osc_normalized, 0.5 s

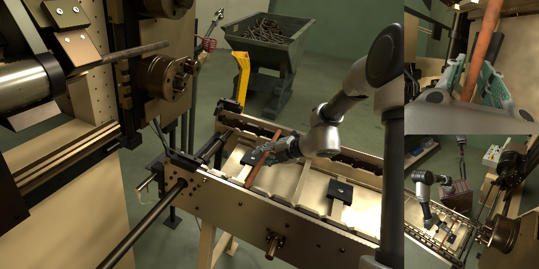R 857 -189 904, 65 39 -65, -47 -46 -75, 36. Camera 197 264 1486, 79 -26 -55, -27 -96 6

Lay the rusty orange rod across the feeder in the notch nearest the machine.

[0.004, 0.000, 0.035, 0.000, 0.000, 0.000, 0.99]
